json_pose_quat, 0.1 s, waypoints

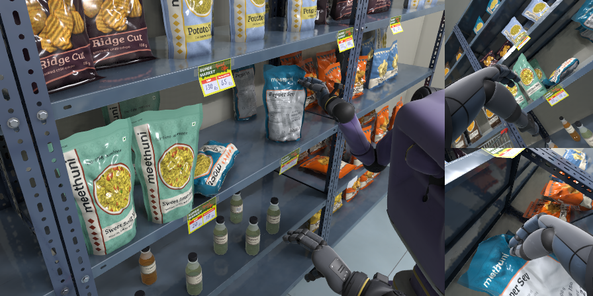R 435 -479 1155, 88 -41 24, -42 -91 0, 0, tips 17 31 107, 26 43 106, 7 43 106. L 565 218 974, 63 -57 -53, -41 34 -85, 83, tips 17 11 104, 26 -92 107, 7 -92 107. Camera 732 795 1547, 0 -89 -46, -100 0 -1
{"right": {"position": [0.435, -0.479, 1.155], "rotation": [0.168, 0.602, -0.133, 0.769], "gripper": 0.000, "thumb": [0.017, 0.031, 0.107], "index": [0.026, 0.043, 0.106], "middle": [0.007, 0.043, 0.106]}, "left": {"position": [0.565, 0.218, 0.974], "rotation": [0.191, -0.367, 0.794, -0.445], "gripper": 0.083, "thumb": [0.017, 0.011, 0.104], "index": [0.026, -0.092, 0.107], "middle": [0.007, -0.092, 0.107]}}

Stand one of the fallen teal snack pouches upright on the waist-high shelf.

{"right": {"position": [0.437, -0.479, 1.155], "rotation": [0.171, 0.602, -0.136, 0.768], "gripper": 0.022, "thumb": [0.017, 0.020, 0.105], "index": [0.026, 0.060, 0.107], "middle": [0.007, 0.060, 0.107]}, "left": {"position": [0.566, 0.217, 0.974]}}
